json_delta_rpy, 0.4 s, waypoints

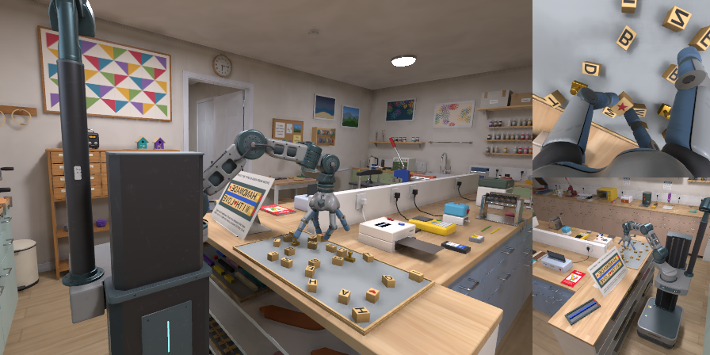R -226 -564 93, 0 0 -100, 98 -21 0, 21, tips 0 -19 158, 114 0 146, 0 20 157, -114 0 146. Base. Camera -852 180 417, 79 -60 -13, -60 -80 3

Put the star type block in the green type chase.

{"arm": {"position": {"x": 85.7, "y": 55.1, "z": 33.7}, "rotation": {"roll": 0.1, "pitch": -0.2, "yaw": -10.8}, "grip": 0.04, "thumb": {"thumb_x": 0.0, "thumb_y": 2.4, "thumb_z": -0.9}, "index": {"index_x": 0.1, "index_y": 0.0, "index_z": 0.3}, "middle": {"middle_x": 0.0, "middle_y": -4.8, "middle_z": -2.0}, "ring": {"ring_x": 0.4, "ring_y": 0.0, "ring_z": 0.2}}, "base": {"forward": -0.3, "left": 0.0, "turn_left": 0.0}}
